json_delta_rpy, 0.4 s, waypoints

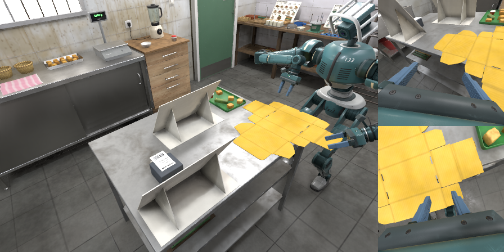R 370 -137 934, 38 0 -92, 2 -100 1, 50. L 611 300 947, 59 -65 -47, -80 -49 -34, 109. Base. Camera 1512 604 1634, -40 -69 -60, -84 54 -6

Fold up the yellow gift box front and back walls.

{"right": {"position": {"x": 0.6, "y": -0.4, "z": 0.4}}, "left": {"position": {"x": 0.3, "y": -0.3, "z": -0.2}}, "base": {"forward": 6.0, "left": -35.5, "turn_left": 2.8}}
